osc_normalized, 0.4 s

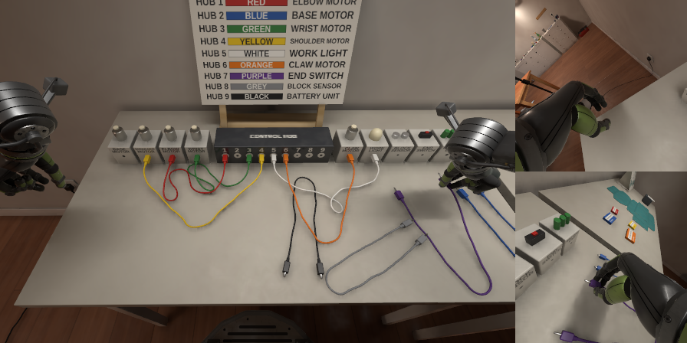R 442 -472 65, 13 2 -99, 10 -99 0, 5, tips 14 36 124, 24 57 126, 6 56 125, -10 43 55, -22 42 51. L 383 427 145, 3 -1 -100, -1 -100 0, 23, tips 15 -28 124, 23 -65 125, 6 -66 125, -10 -40 66, -22 -40 59. Base. Head 0 52. Camera 96 -1 550, 62 0 -79, 0 -100 0

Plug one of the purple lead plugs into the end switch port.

[0.223, -0.004, -0.077, -0.009, 0.097, -0.259, 1.00, 0.000, 0.000, 0.000, 0.000, 0.000, 0.000, 0.000, 0.000, 0.000, 0.000, 0.000, 0.000, 0.000, 0.000, 0.000, 0.005, 0.001, -0.002, 0.000, 0.000, 0.000, 0.53, 0.000, 0.000, 0.000, 0.000, 0.000, 0.000, 0.000, 0.000, 0.000, 0.000, 0.000, 0.000, 0.000, 0.000, 0.000, 0.000, 0.000, 0.000, 0.000, 0.000]
